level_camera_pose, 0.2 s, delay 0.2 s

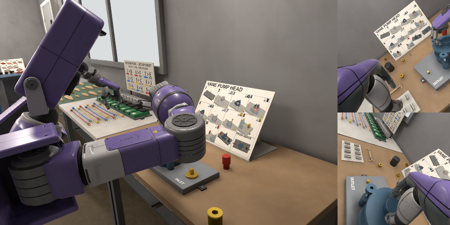R -35 380 924, 0 100 0, 18 0 98, 31, tips 15 22 124, 24 68 125, 5 69 125, -10 43 55. L -272 287 1091, 0 100 0, -88 0 -48, 18, tips 15 -24 125, 16 -70 125, 6 -43 74, -10 -40 66. Base. Camera 517, -2 30 95, 100 7 0
R491595481500600500518500598031t500500500i500500500m500500500r500500500 L432572523500600500412500452018t500500500i500500500m500500500r500500500 B500500500

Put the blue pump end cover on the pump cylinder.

R492597480499600501516499599016t504538485i498481494m500481492 Lt500501500i500501500r500499499
